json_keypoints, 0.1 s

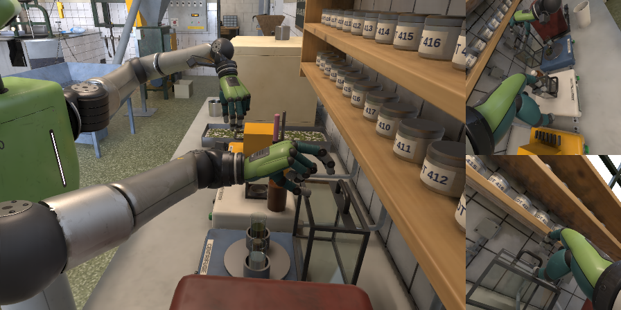R 631 187 279, 80 25 -54, 52 16 84, 48, tips 15 15 124, 24 78 126, 6 78 125, -10 41 66, -22 39 60. L 334 484 255, 0 -1 -100, -70 71 -1, 54, tips 15 -12 125, 23 -81 125, 7 -81 126, -10 -40 66, -21 -39 60. Camera 685 -358 577, -34 84 -43, 93 38 0
{"right": {"points": [534.6, 157.6, 344.6, 613.2, 181.9, 250.8, 648.5, 192.9, 308.0], "thumb": [14.9, 15.1, 124.5], "index": [24.1, 78.3, 125.7], "middle": [6.3, 78.2, 125.3], "ring": [-10.2, 40.5, 65.8], "little": [-21.6, 38.8, 59.7]}, "left": {"points": [333.3, 484.8, 374.5, 308.0, 510.3, 254.2, 359.8, 457.8, 254.8], "thumb": [15.0, -12.2, 124.5], "index": [23.3, -80.9, 125.5], "middle": [6.5, -81.0, 125.7], "ring": [-9.9, -39.9, 66.2], "little": [-21.5, -38.7, 59.7]}}

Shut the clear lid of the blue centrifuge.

{"right": {"points": [539.3, 160.2, 342.9, 619.6, 185.0, 250.8, 653.8, 195.7, 308.6], "thumb": [14.7, 15.2, 124.5], "index": [24.1, 79.0, 125.7], "middle": [6.3, 78.7, 125.2], "ring": [-10.3, 40.7, 65.2], "little": [-21.6, 39.1, 59.4]}, "left": {"points": [333.1, 484.8, 374.6, 307.6, 510.3, 254.3, 359.8, 457.4, 254.9], "thumb": [15.1, -12.3, 124.5], "middle": [6.6, -81.1, 125.8], "ring": [-10.0, -40.0, 65.7], "little": [-21.2, -38.6, 59.8]}}
